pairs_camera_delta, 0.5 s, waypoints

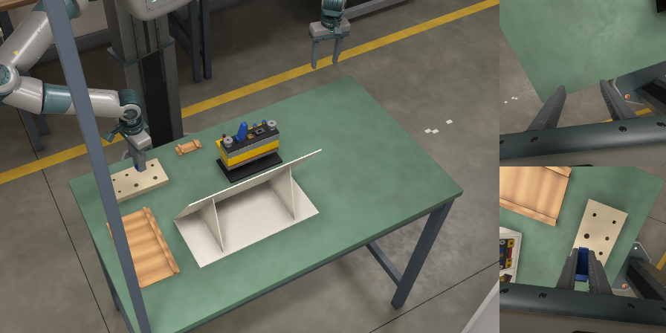R -344 -5 1810, -2 64 77, -63 -60 49, 19. L 262 -364 2029, -2 64 77, -96 21 -20, 68. Base. Camera 1506, 2 -64 -77

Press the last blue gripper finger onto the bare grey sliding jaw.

R: position x=+126 y=-67 z=-14 rotation rx=+1.1 ry=-37.3 rz=-44.3 grip=-19 | L: position x=+1 y=+0 z=+1 rotation rx=-0.1 ry=-0.1 rz=+0.1 | base forward=+0 left=+0 turn_left=+0.0
